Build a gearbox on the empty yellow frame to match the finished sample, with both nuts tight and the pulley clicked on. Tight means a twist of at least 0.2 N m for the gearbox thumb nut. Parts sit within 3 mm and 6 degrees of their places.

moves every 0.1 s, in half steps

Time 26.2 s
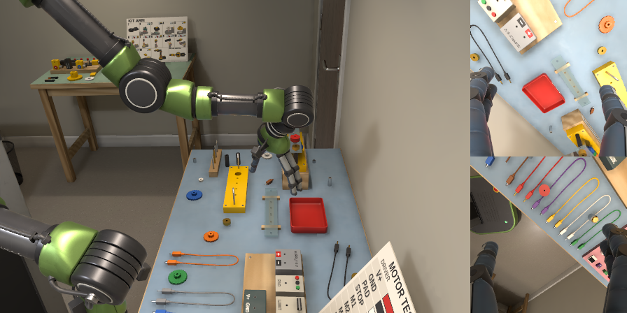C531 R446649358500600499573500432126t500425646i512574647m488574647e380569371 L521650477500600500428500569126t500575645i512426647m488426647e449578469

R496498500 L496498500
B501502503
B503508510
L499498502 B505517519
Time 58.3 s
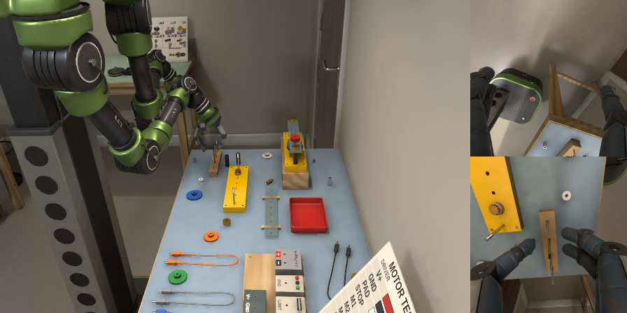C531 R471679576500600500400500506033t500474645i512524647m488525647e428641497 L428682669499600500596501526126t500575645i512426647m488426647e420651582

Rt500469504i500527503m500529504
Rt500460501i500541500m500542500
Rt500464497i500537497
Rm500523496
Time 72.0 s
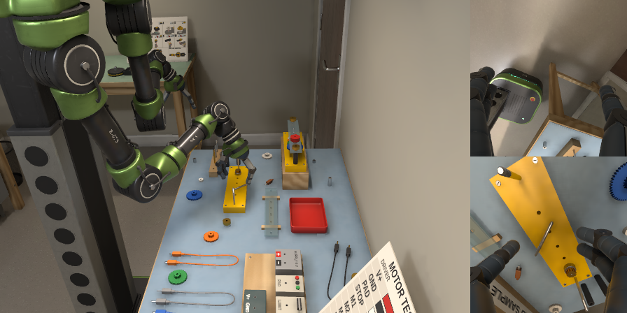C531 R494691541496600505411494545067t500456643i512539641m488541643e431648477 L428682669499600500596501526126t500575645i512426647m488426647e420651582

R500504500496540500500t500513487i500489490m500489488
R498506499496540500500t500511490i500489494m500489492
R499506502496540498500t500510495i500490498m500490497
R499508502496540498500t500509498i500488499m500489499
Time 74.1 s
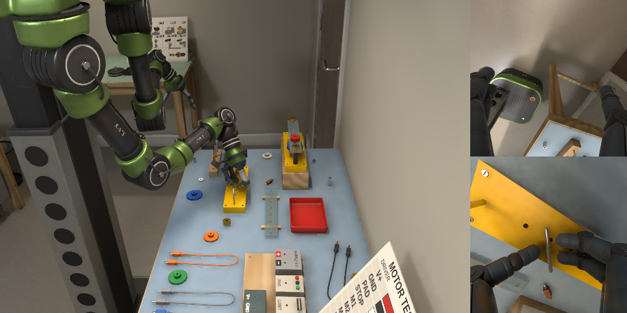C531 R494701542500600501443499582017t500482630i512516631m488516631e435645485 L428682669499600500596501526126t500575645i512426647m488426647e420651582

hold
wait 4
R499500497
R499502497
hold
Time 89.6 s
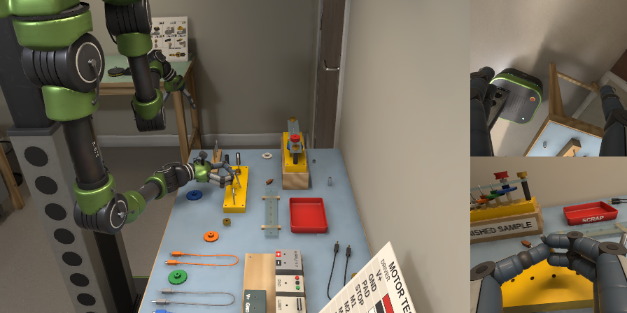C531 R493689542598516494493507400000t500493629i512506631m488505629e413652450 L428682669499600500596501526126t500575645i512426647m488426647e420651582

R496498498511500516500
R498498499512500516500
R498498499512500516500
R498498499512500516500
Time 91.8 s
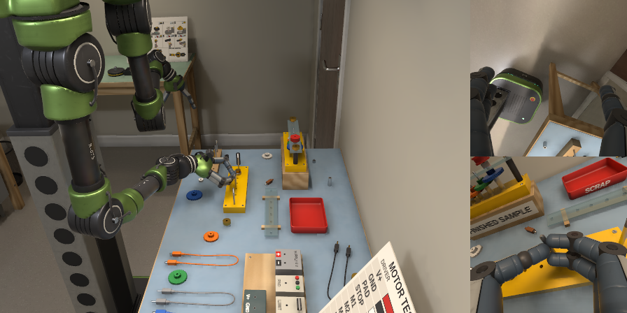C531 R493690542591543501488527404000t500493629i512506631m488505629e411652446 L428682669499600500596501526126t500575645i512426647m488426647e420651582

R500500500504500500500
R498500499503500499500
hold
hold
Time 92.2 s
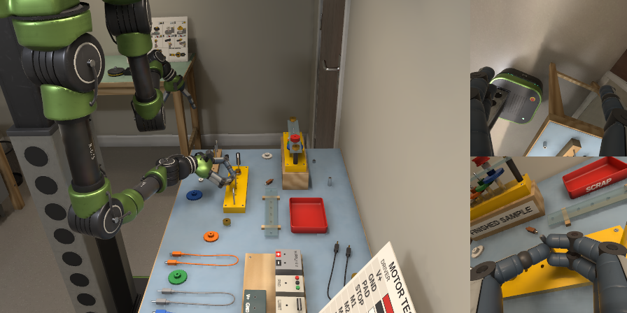C531 R493690543591542502489528405000t500493629i512506631m488505629e411652446 L428682669499600500596501526126t500575645i512426647m488426647e420651582

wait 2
R501500498
hold
R502500496
R501502498
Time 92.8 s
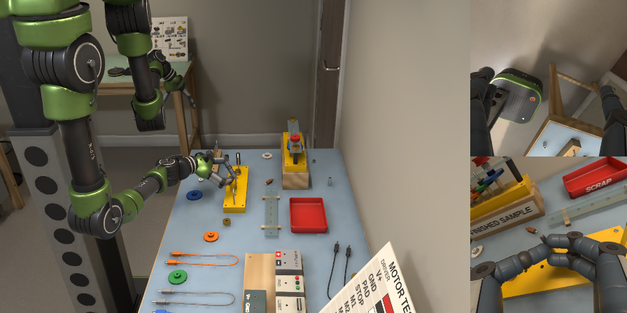C531 R493691543591542502489528405000t500493629i512506631m488505629e411652446 L428682669499600500596501526126t500575645i512426647m488426647e420651582

hold
hold
hold
R499500497
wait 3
R498500499
hold
R496502498
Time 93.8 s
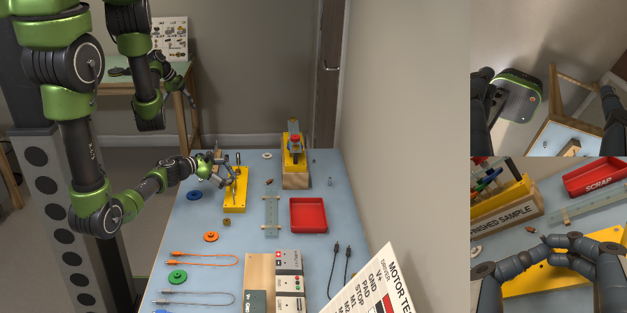C531 R493691543591542502489528405000t500493629i512506631m488505629e411652446 L428682669499600500596501526126t500575645i512426647m488426647e420651582

hold
hold
R498502499
hold
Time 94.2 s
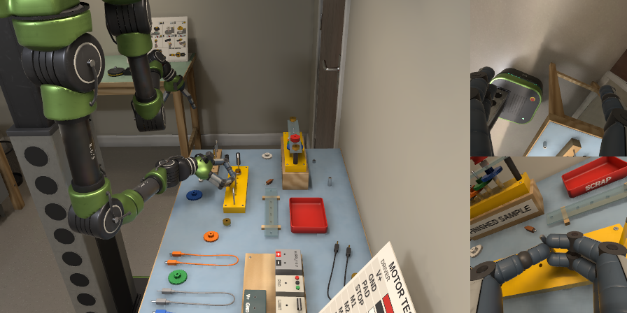C531 R493692542591542502489528405000t500493629i512506631m488505629e411652446 L428682669499600500596501526126t500575645i512426647m488426647e420651582

hold
hold
R501500498
R501502498
R501504498
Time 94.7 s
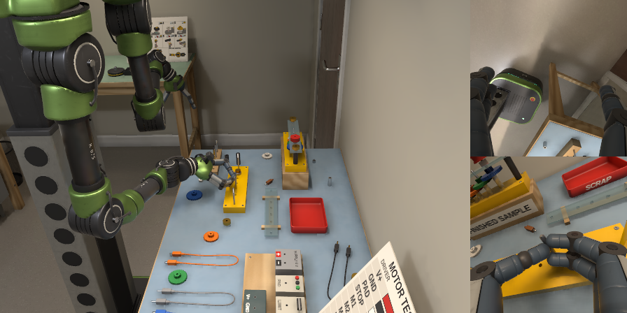C531 R493692543591542502489528405000t500493629i512506631m488505629e411652446 L428682669499600500596501526126t500575645i512426647m488426647e420651582

R498504499
R498506499
R498506499
R499506497
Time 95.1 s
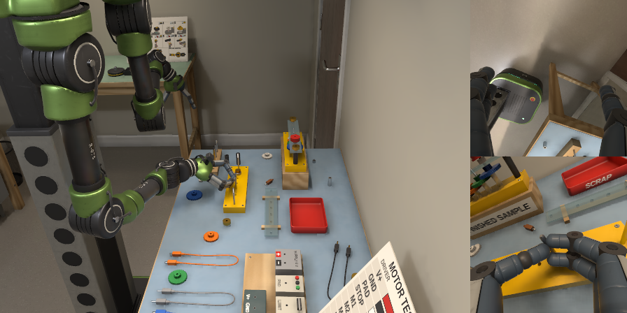C531 R493693543591542502489528405000t500493629i512506631m488505629e411652446 L428682669499600500596501526126t500575645i512426647m488426647e420651582

hold
hold
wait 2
Rt500501499i500498499
Rt500500499i500499500
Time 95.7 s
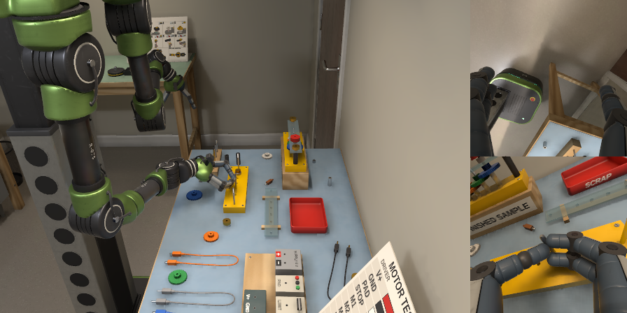C531 R493694542591542502489528405000t500493629i512506631m488505629e411652446 L428682669499600500596501526126t500575645i512426647m488426647e420651582

Rt500498500i500502500m500502500
Rt500497500i500503500m500503500
Rt500496500i500506500m500505500
Rt500490500i500511500m500511501
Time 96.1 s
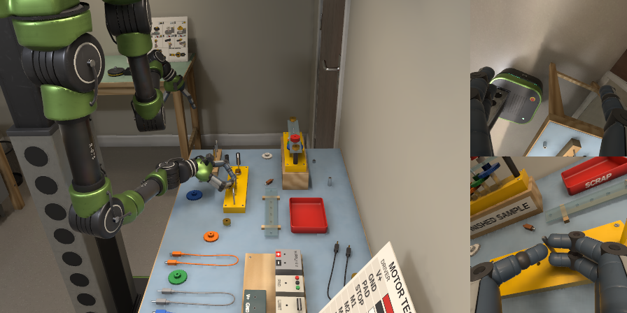C531 R493694542591542502489528405001t500490629i512509631m488507629e411652446 L428682669499600500596501526126t500575645i512426647m488426647e420651582

Rm500510501
Rm500508501
Rm500504501
hold
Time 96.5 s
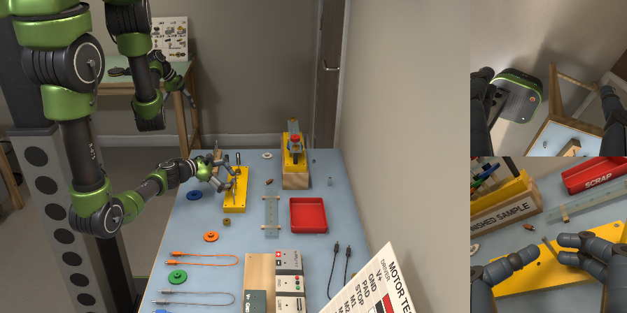C531 R493694542591542502489528405019t500481629i512518631m488517630e411652446 L428682669499600500596501526126t500575645i512426647m488426647e420651582

hold
hold
R494494499502502501500
R487484499504504502500
R482472501510512507500
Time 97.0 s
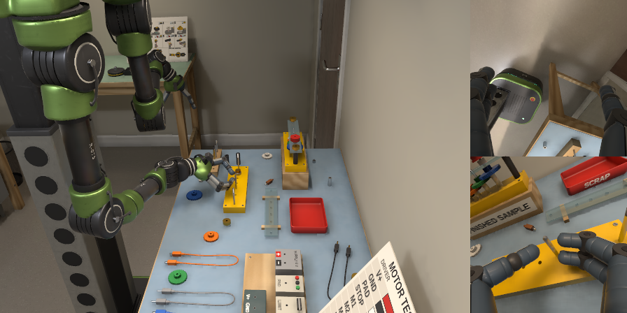C531 R491692543590543501487530405020t500481629i512518631m488518631e411652446 L428682669499600500596501526126t500575645i512426647m488426647e420651582

R480462500515520511500
R488460503519524515500
R498466504521526516500
R508470506523528517500
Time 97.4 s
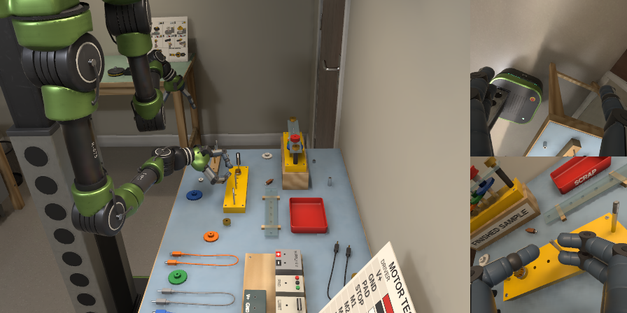C531 R490686543586551494471538412020t500481629i512518631m488518631e412652448 L428682669499600500596501526126t500575645i512426647m488426647e420651582

R515474507520528518500
R516476507520528518500
R516476507520526518500
R516476509520526518500
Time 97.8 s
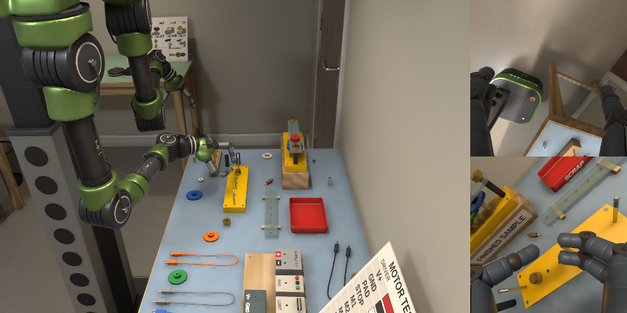C531 R493682544578561487453545424020t500481629i512518631m488518631e414653455 L428682669499600500596501526126t500575645i512426647m488426647e420651582

R516476507520526518500
R517478510520526518500
R516478509520524520500
R512480512520524520500
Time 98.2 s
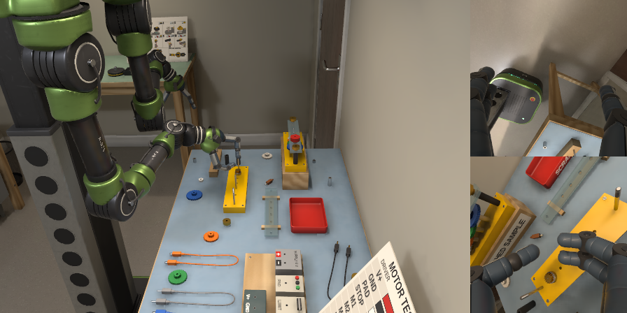C531 R495679546568571484437547438020t500481629i512518631m488518631e417652462 L428682669499600500596501526126t500575645i512426647m488426647e420651582

R512480512518524519500
R509482515518524519500
R506484516517524521500
R503486519517524521500
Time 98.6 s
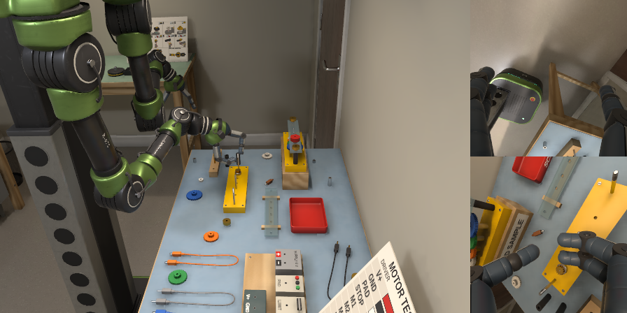C531 R497676549559579483425545451020t500481629i512518631m488518631e420651469 L428682669499600500596501526126t500575645i512426647m488426647e420651582

R500488520517522521500
R499490522517522521500
R498492523517522521500
R495494526517522521500
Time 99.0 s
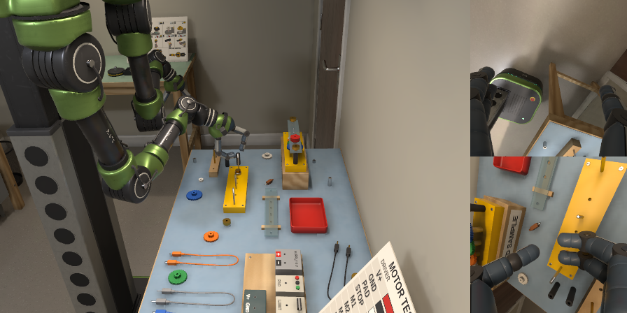C531 R497675553544588485413538468020t500481629i512518631m488518631e423649477 L428682669499600500596501526126t500575645i512426647m488426647e420651582

R492496527514520522500
R490498528514520522500
R491498531514520522500
R488498532514520522500
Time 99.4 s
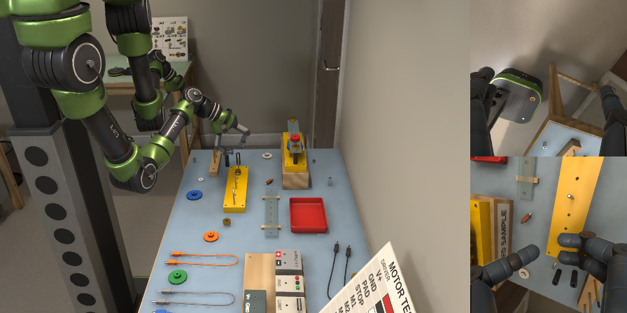C531 R495675559531595489406528482020t500481629i512518631m488518631e427647484 L428682669499600500596501526126t500575645i512426647m488426647e420651582

R485498535514518522500
R482498536514518522500
R478500539512518523500
R473500536512516523500
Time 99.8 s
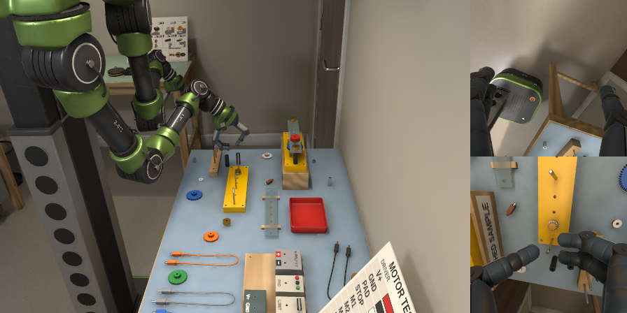C531 R492675565517598494401516495020t500481629i512518631m488518631e430644490 L428682669499600500596501526126t500575645i512426647m488426647e420651582

R470498537512516523500
R467500535512516523500
R467500535510514522500
R465502535508510517500
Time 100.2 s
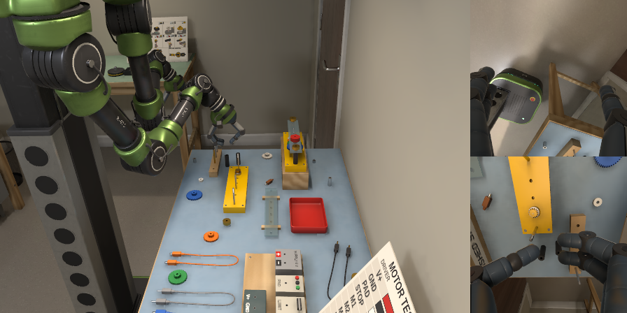C531 R486676572503600499400503505020t500481629i512518631m488518631e432641496 L428682669499600500596501526126t500575645i512426647m488426647e420651582

R463500534504506511500
R460500535
R461500533501502503500
R461502533
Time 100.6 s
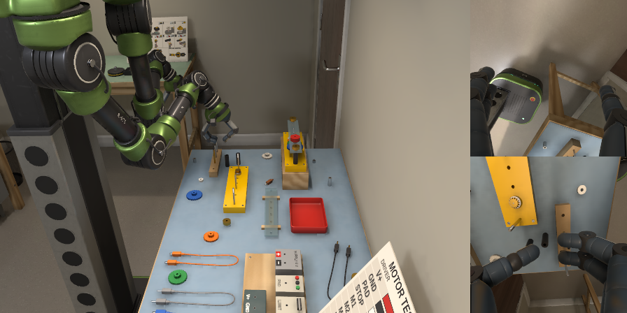C531 R479676578500600500400500507020t500481629i512518631m488518631e432638500 L428682669499600500596501526126t500575645i512426647m488426647e420651582

R463500534
R466500531
R472500525
R478500519
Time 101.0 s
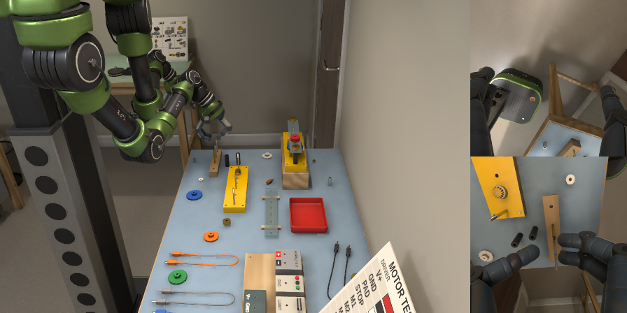C531 R474676584500600500400500507020t500481629i512518631m488518631e430636504 L428682669499600500596501526126t500575645i512426647m488426647e420651582

R484500512
R490500507
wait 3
Rt500499501
Rt500493507i500506506m500507507
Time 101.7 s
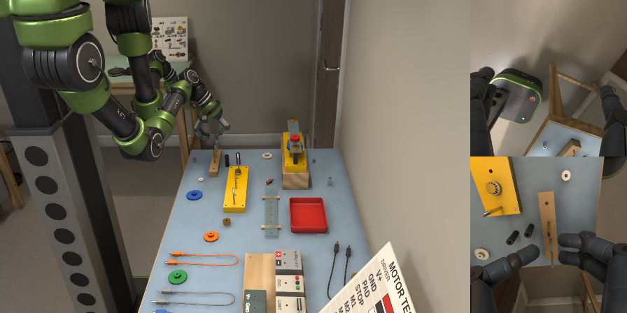C531 R473676585500600500400500507020t500481629i512518631m488518631e430636505 L428682669499600500596501526126t500575645i512426647m488426647e420651582

Rt500475516i500523515m500524516
Rt500457516i500543516m500543516
Rt500456509i500548508m500547508
Rm500533501
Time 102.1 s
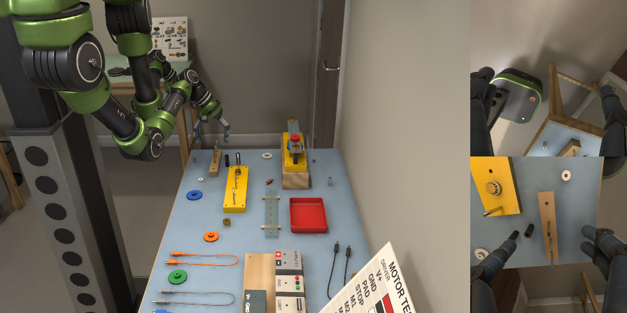C531 R473676585500600500400500507098t500442647i512557649m488557649e430636505 L428682669499600500596501526126t500575645i512426647m488426647e420651582

Rt500485499i500517498m500517498
Rt500492499
hold
Rt500503499i500495500m500496500
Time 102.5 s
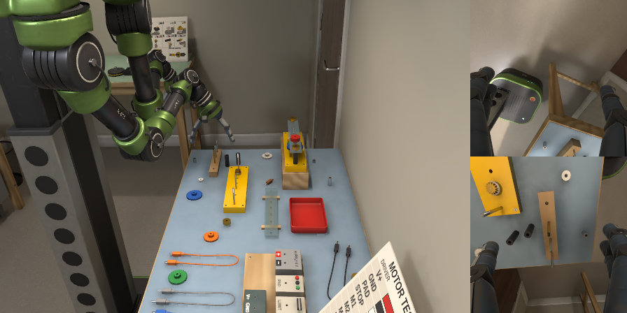C531 R473676585500600500400500507126t500425646i512574647m488574647e430636505 L428682669499600500596501526126t500575645i512426647m488426647e420651582

R498502499t500512500i500488500m500488500
R498506499i500489500m500488500
R498514499t500510499i500489499m500489499
R498518499t500510499i500489499m500489499
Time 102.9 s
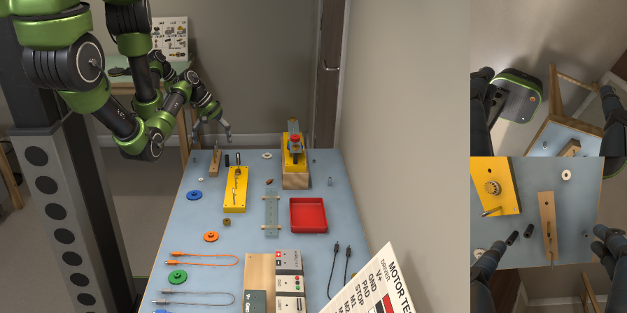C531 R473678585500600500400500507106t500437646i512561647m488560647e430636505 L428682669499600500596501526126t500575645i512426647m488426647e420651582

R499522497t500511500i500489500m500489500
R499522497t500512500i500488500m500488500
R501522498t500512500i500487500m500487500
R500522500t500511500i500488500m500488500
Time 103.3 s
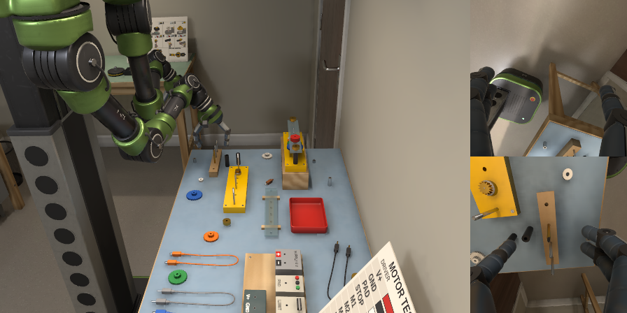C531 R473682585500600500400500507078t500451646i512547646m488546646e430636504 L428682669499600500596501526126t500575645i512426647m488426647e420651582

R500522500t500512500i500488500m500488500
R499520497t500512500i500488500m500488500
R497520497t500512500i500488500m500488500
R499518497502498501500t500512500i500488500m500488500
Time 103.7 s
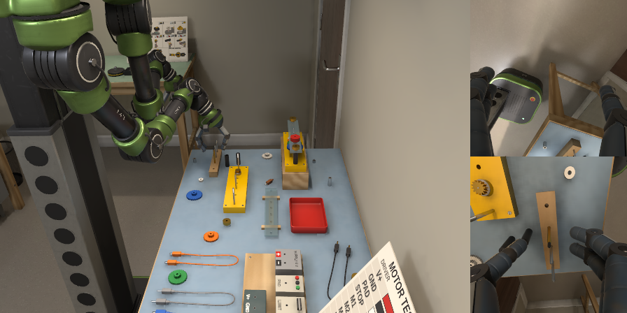C531 R473686585500600500400500507050t500465646i512533647m488532647e429636504 L428682669499600500596501526126t500575645i512426647m488426647e420651582

R498518499t500512500i500488500m500488500
R499516497t500512500i500489500m500489500
R499512497t500504499i500497500m500497500
R498508499t500503500i500498500m500498500
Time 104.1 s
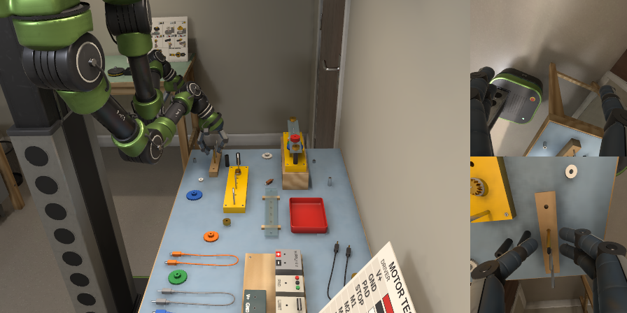C531 R473689585499600501400499506025t500478646i512521647m488520647e429637504 L428682669499600500596501526126t500575645i512426647m488426647e420651582

Rt500502500i500499500m500499500
Rt500506499i500495499m500495499
Rt500501500i500499500m500499500
Rt500504499i500496499m500496499
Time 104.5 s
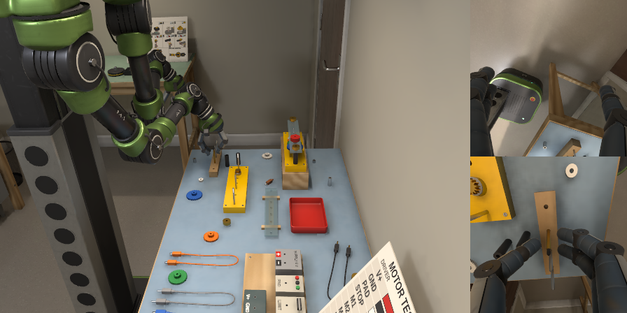C531 R473689585499600501400499506018t500482645i512518646m488517646e429637504 L428682669499600500596501526126t500575645i512426647m488426647e420651582

Rt500499500i500499500m500500501
hold
Ri500501501
hold
Rt500504500i500496500m500494499
Ri500495500
Ri500495500m500494500
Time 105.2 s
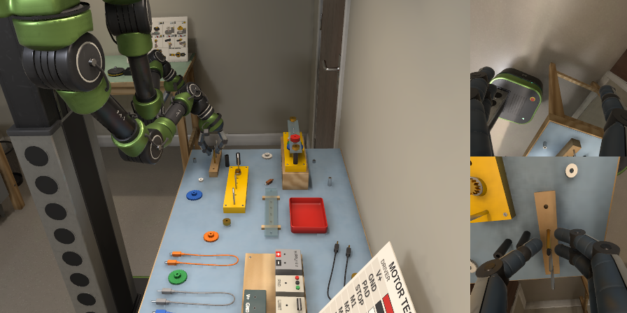C531 R473689585499600501400499506013t500484645i512515647m488514646e429637504 L428682669499600500596501526126t500575645i512426647m488426647e420651582

Rt500504501i500495500m500495500
Rt500504501i500495500m500495500
Rt500504500i500495500m500495500
Rt500506500i500495500m500495500
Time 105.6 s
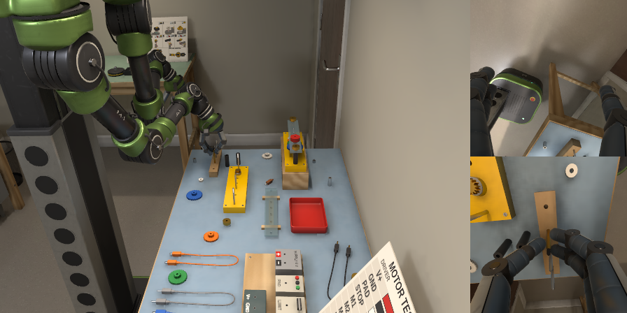C531 R473689585499600501400499506003t500488646i512509647m488508647e429637504 L428682669499600500596501526126t500575645i512426647m488426647e420651582

Rt500506500i500495500m500495500
Rt500505500i500495500
Rt500502498i500498499m500497498
Rt500504497i500497498m500494497
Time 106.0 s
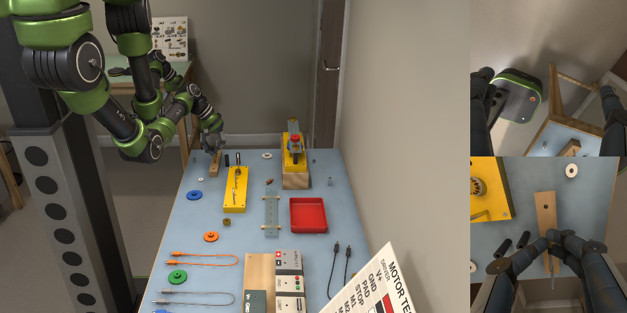C531 R473689585499600501400499506000t500491646i512505646m488507647e429637504 L428682669499600500596501526126t500575645i512426647m488426647e420651582

Rt500506496i500497497m500492496
Rm500493497
Rt500505498i500498499
Rt500501500i500501501m500495498
